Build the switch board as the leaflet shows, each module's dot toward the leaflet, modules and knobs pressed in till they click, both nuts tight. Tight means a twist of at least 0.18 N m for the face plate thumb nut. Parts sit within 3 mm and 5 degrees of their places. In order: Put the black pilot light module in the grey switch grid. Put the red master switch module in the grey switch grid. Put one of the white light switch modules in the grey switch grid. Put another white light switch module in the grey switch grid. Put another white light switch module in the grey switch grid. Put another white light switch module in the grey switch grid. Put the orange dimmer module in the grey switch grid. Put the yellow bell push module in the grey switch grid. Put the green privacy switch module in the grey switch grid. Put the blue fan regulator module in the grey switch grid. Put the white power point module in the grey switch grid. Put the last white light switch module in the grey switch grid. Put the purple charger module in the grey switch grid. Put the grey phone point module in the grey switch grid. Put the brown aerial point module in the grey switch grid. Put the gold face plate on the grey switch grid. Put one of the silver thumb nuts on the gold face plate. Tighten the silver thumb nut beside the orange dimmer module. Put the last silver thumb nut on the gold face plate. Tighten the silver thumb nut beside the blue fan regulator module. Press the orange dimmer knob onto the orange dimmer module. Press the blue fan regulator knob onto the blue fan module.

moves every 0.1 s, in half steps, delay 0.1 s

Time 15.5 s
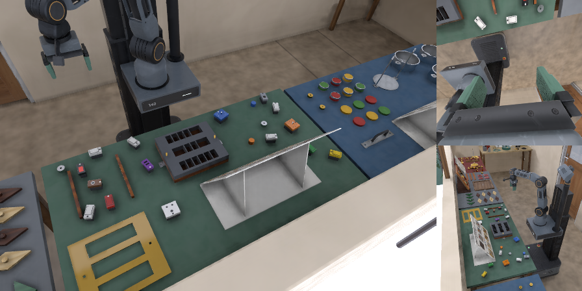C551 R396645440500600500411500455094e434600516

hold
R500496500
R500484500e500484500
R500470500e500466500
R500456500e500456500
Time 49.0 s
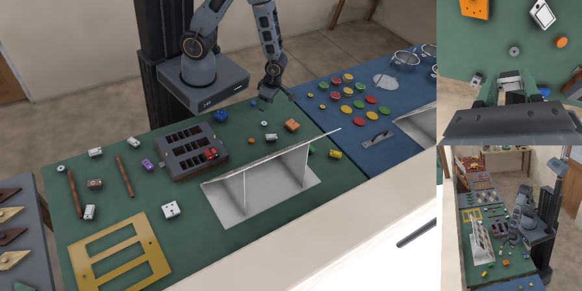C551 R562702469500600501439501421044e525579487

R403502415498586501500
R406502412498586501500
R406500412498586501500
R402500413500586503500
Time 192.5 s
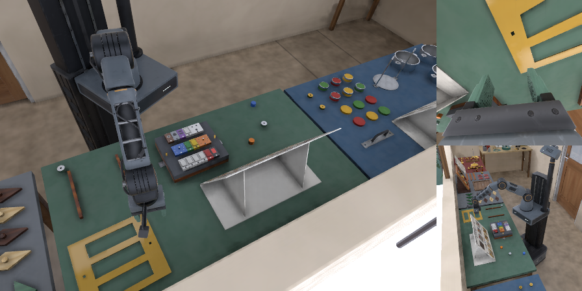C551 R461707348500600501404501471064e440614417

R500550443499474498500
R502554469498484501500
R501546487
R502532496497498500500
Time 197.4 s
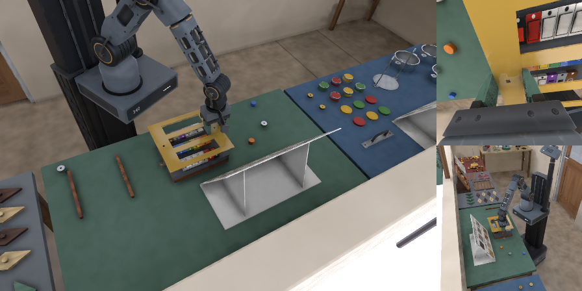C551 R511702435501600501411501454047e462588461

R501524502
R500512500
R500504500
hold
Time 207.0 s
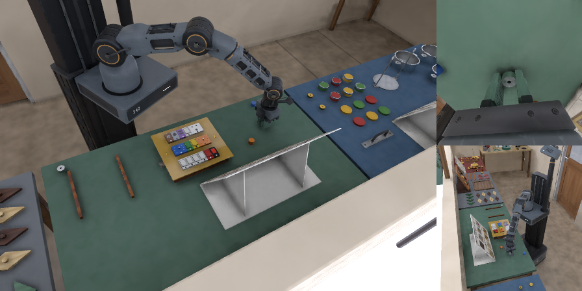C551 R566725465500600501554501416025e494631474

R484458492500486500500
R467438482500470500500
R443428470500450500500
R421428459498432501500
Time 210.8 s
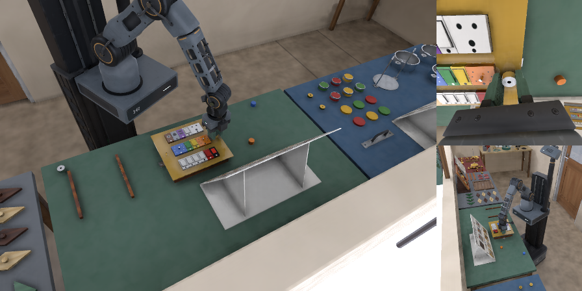C551 R512712437500600501579500561025e467593459

R500504497
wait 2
R500504497500524500500
R500504497500554500500
R500504497500586500500
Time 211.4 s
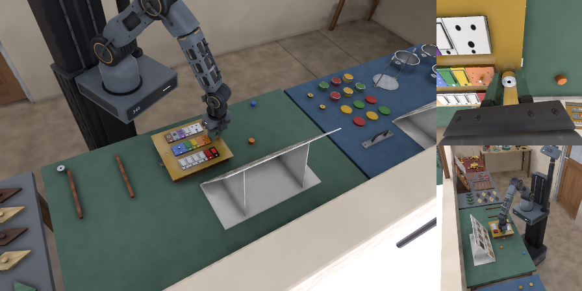C551 R512712437500600501583500556025e467594459

R502504499500608500500
R502504499500620500500
R502504499500622500500
R502504499500622500500
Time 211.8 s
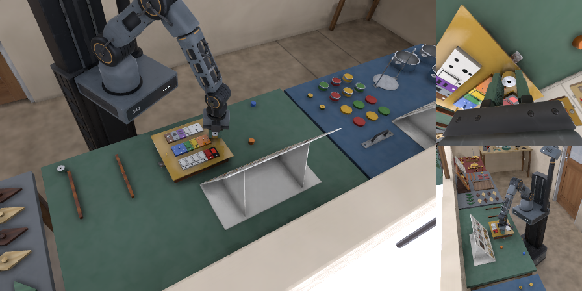C551 R512712437500600500599500486025e467593459

R502506499501622502500
R502506499501622502500
R500506500500622500500
R501506502500624500500
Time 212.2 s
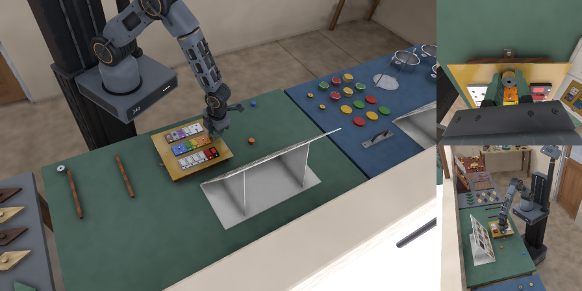C551 R512712437500600500551500414025e467593459

R501506502502624499500
R502506499502622499500
R502506499501622502500
R502506499501624502500
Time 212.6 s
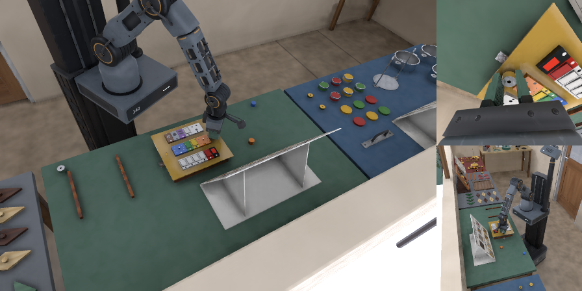C551 R512712437501600500465500406025e467593459

R502506499502624499500
R502506499502622499500
R502506499500622500500
R500506497500622500500
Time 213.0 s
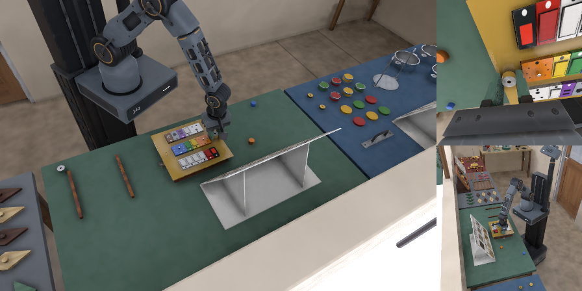C551 R512712437500600501405501469025e467593459

R500506497500622500500
R499506498500624500500
R500506500500624500500
R500506500500622500500
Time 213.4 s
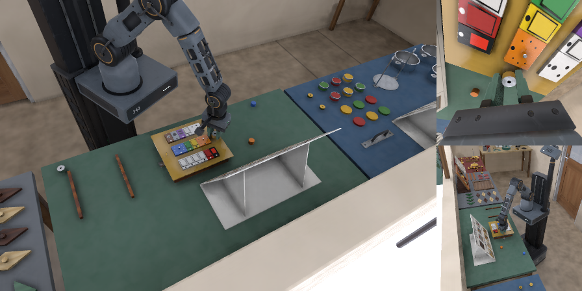C551 R512712437501600500417501555025e467593459

R500506500502618499500
R499506498502598499500
R497506500501572502500
R498506501501540502500
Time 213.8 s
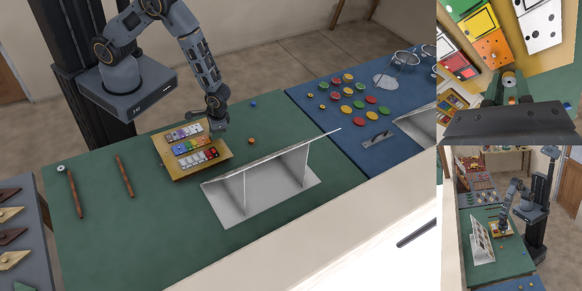C551 R512712437501600500483500599025e467593459

hold
hold
R500500500500500500500
hold
hold
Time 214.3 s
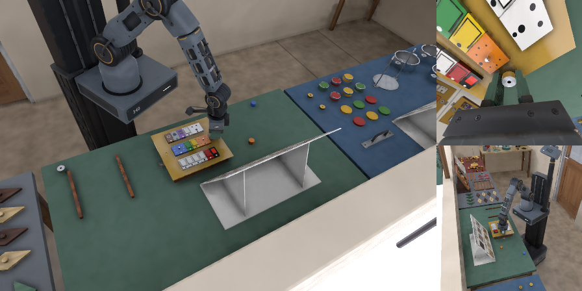C551 R512712437501600500501500600025e467593459

hold
R500502500500498500515
R498506501500496500511
R498506501500494500500
R498506501501488502500
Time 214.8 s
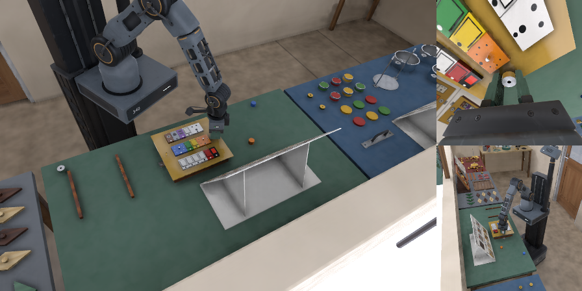C551 R512712437501600500499500600026e467593459

R502502499500470500500
R500498497500448500500
R499498498500418500500
R500500500500394500500
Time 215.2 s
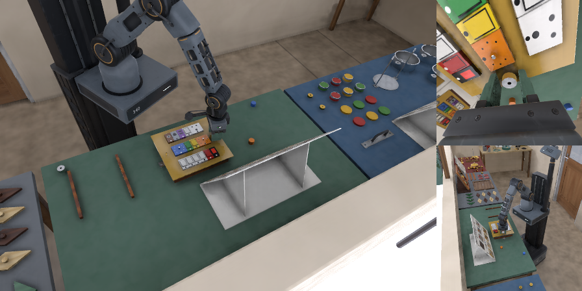C551 R512713437500600500470500595036e468594459

R500500500499382498500
R500500500499380498500
R500500500500380500500
R500500500500380500500
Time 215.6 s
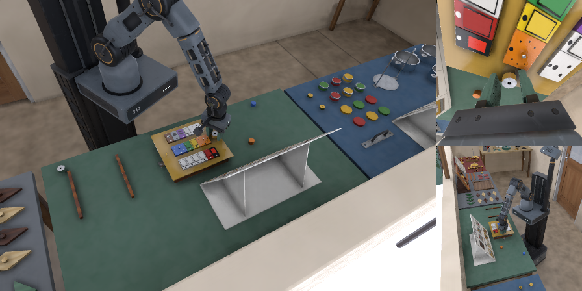C551 R512713437501600500408501539036e468594459

R500500500500380500500
R498498501500380500500
R500498500500380500500
R500500500499380498500
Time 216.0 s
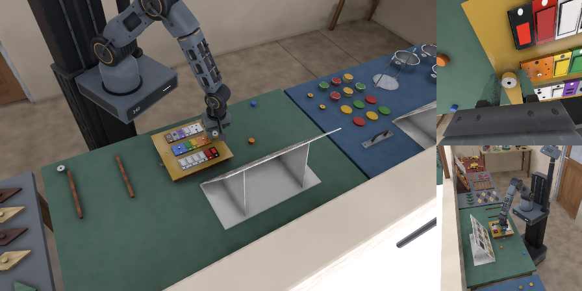C551 R512712437501600501411501454036e468594459

R502502499499380498500
R500500500498380501500
R500500500498380501500
R500500500500380500500
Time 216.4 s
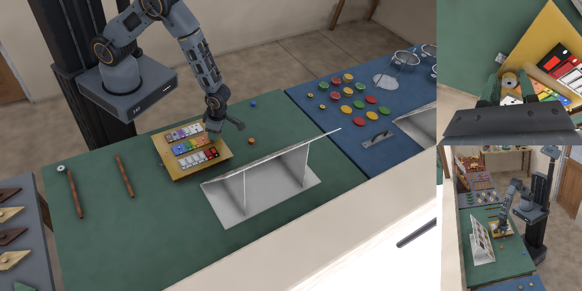C551 R512713437500600500480500402036e468594459

R499500498500380500500
R499500498499380498500
R500500500499380498500
R500498500500380500500
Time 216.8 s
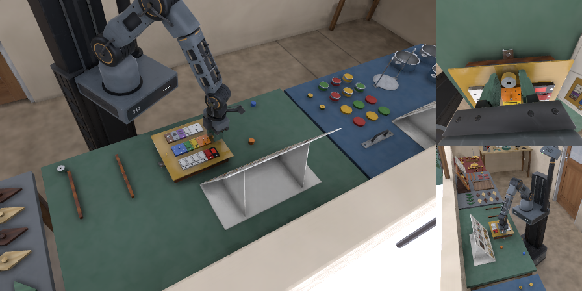C551 R512713437500600500563500423036e468594459

R501498502500380500500
R501500502499380498500
R500500500499380498500
R500500500500384500500
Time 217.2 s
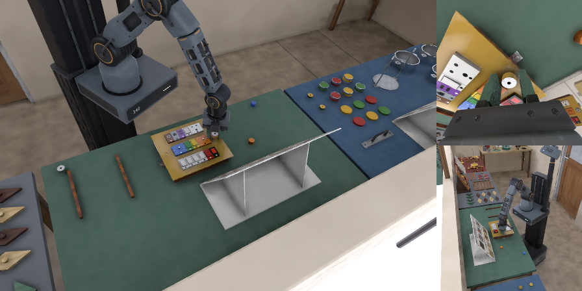C551 R512712437501600500600499501036e468594459

R500500500500406500500
R500500500500432500500
R500500500500462500500
hold
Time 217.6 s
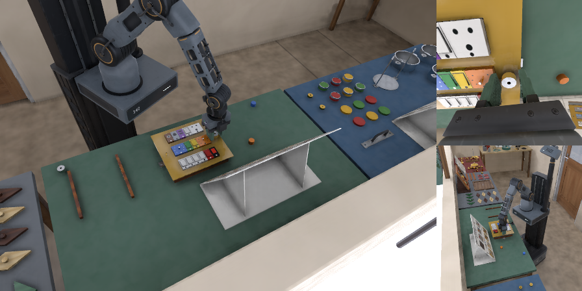C551 R512712437500600500581500559036e468594459

hold
hold
R500500500499500498484
hold
hold
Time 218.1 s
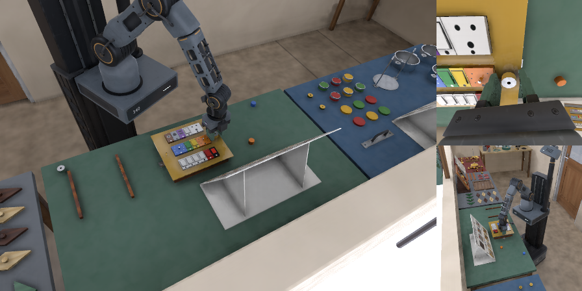C551 R512712437501600500579499561036e468594459

hold
hold
R500500500
R500500500500514500500
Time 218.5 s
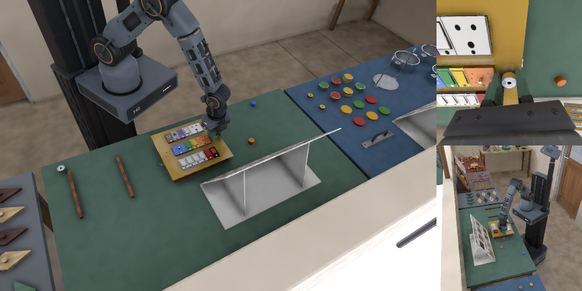C551 R512712437501600500579499561025e468594459

R500500500501538502492
R500500500501568502500
R500500500500598500500
R500500500500614500500
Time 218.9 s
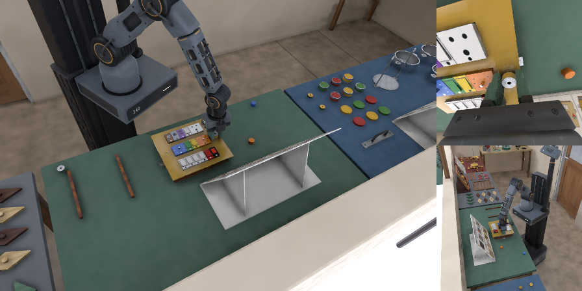C551 R512712437500600500593500537025e468594459

R500500500501620502500
R500502500501622502500
R500502500500622500500
R500502500501620502500
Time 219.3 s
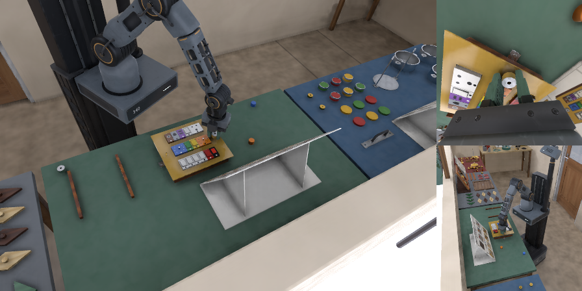C551 R512713437500600500588500453025e468594459

R500502500503620500500
R500502500502622499500
R498502501500622500500
R497502500501622502500
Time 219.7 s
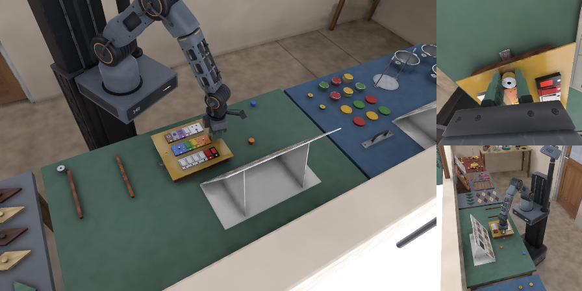C551 R512713437501600500519500402025e468594459

R497502500503622500500
R499502498503620500500
R497502500503620500500
R498502501501622502500
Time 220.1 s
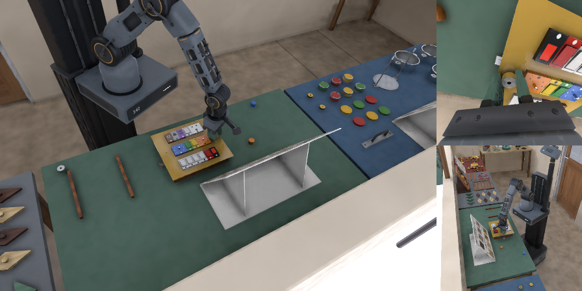C551 R512713437501600500435501424025e468594459

R498502501501622502500
R498502501500622500500
R498502501500622500500
R498502501502620499500
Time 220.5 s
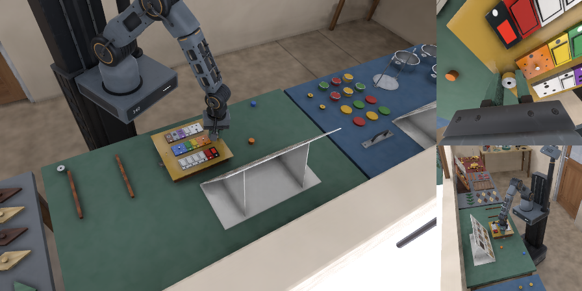C551 R512713437501600500400501503025e468594459

R497502500503620500500
R498502501503622500500
R498502501501622502500
R498502501501608502500
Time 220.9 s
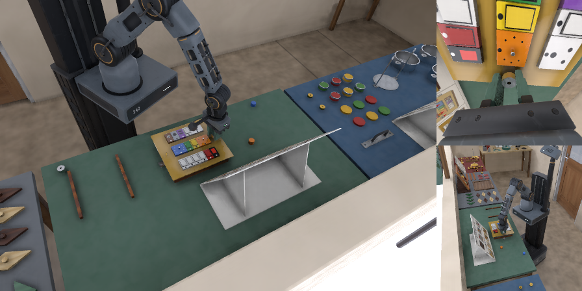C551 R512713437501600500440500580025e468594459

R498502501501584502500
R498502501501554502500
R498502501500524500500
hold
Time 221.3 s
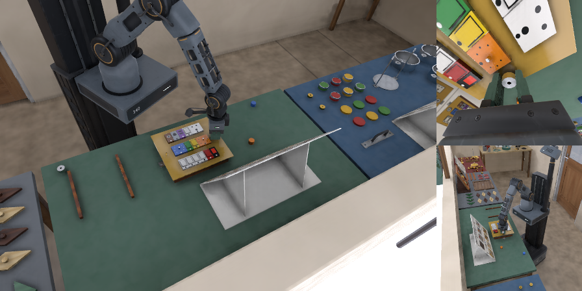C551 R512713437501600500499500600025e468594459

hold
R497502500501498502514
R497502500501494502511
R497502500500492500500
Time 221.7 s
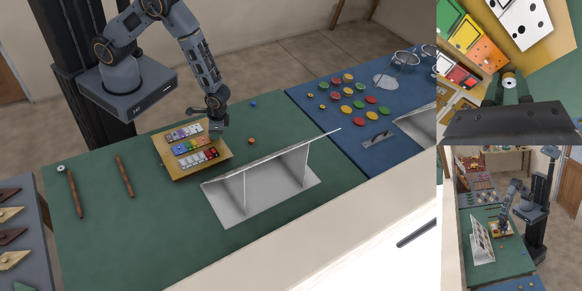C551 R512713437501600500501500600025e468594459

R500500500500486500500
R502500499500470500500
R502500499500446500500
R500500500500418500500
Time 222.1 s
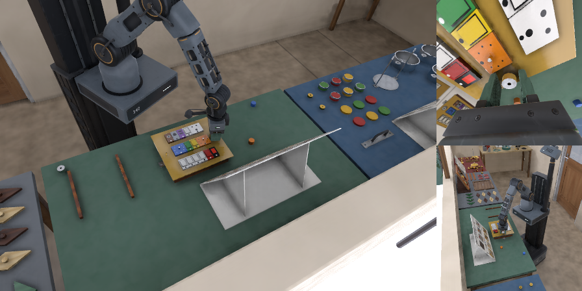C551 R511713437501600500484500599036e468594459

R501498502500394500500
R500498500500382500500
R502498499499380498500
R499500498499380498500
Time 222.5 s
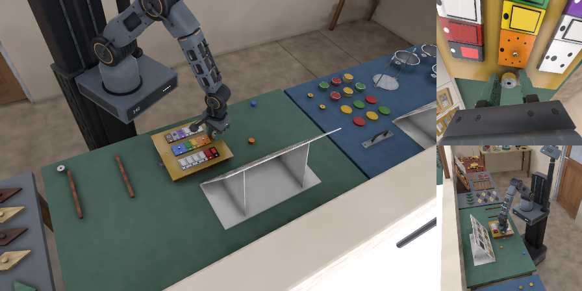C551 R512713437501600500419500559036e468594459

R500500500500380500500
R500500500500380500500
R500500500500380500500
R500498500500380500500
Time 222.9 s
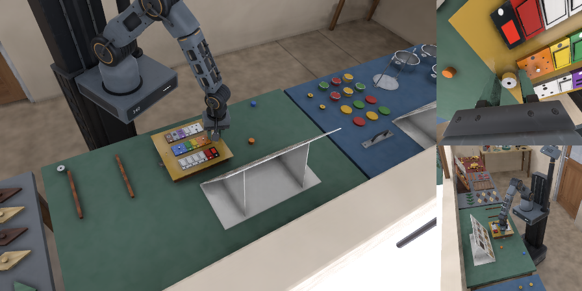C551 R512713437501600501403501474036e468594459

R500498500500380500500
R500498500499380498500
R500500500499380498500
R500500500499380498500
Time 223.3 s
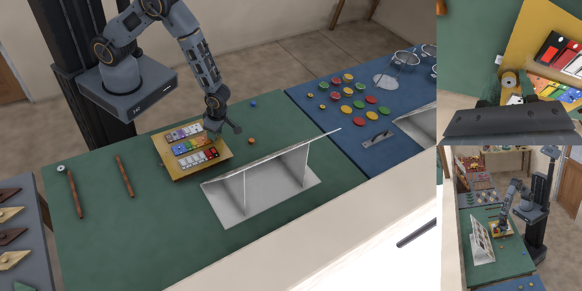C551 R512712437501600501459501409036e468594459

R500500500498380501500
R500500500498380501500
R500500500500380500500
R500500500500380500500
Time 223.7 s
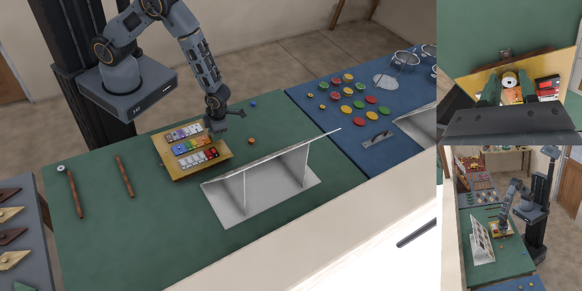C551 R512713437500600500545500411036e468594459

R500500500499380498500
R500500500499380498500
R500498500500380500500
R500498500500380500500
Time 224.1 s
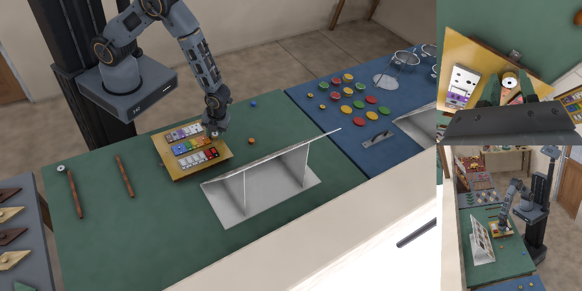C551 R512713437500600500598500478036e468594459

R500500500499384498500
R500502500499406498500
R500500500500432500500
R500500500500462500500
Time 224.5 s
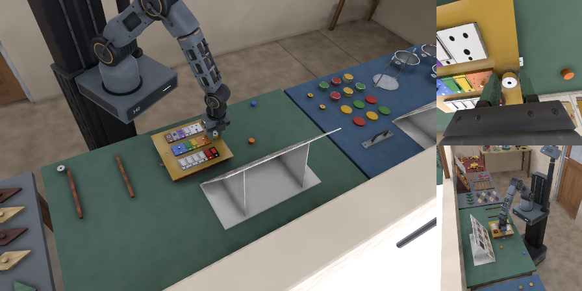C551 R512713437501600500586499552036e468594459

hold
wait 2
R500500500500500500484
hold
hold
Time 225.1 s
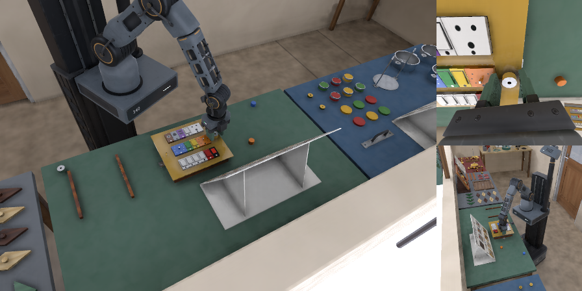C551 R512713437501600500579499561036e468594459

hold
hold
hold
R500500500500514500500
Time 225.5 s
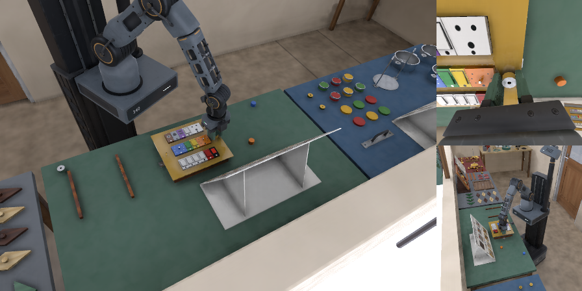C551 R512713437501600500579499561025e468594459

R500500500500538500493
R499500498500568500504
R499500498501596502500
R499500498501614502500
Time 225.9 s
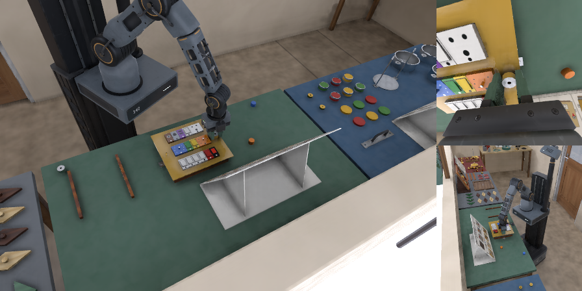C551 R512713437501600500593499537024e468594459

R499500498500620500500
R498500501500622500500
R498500501501622502504
R500500500501622502500
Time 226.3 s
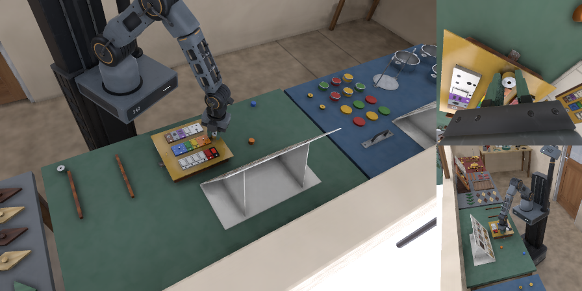C551 R512713437500600500589500454023e468594459

R500500500503622500500
R500500500503620500500
R500500500501620502500
R500500500501622502500
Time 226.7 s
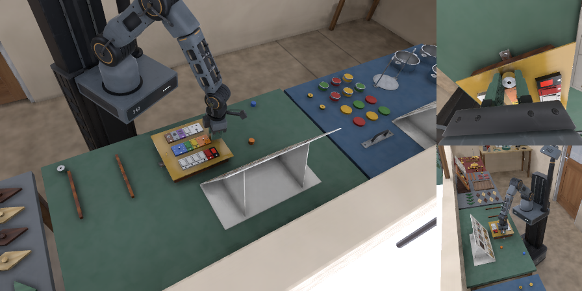C551 R512713437501600500519500402023e468594459

R500500500502622499500
R502500499502622499500
R502502499503622500500
R502502499503620500500
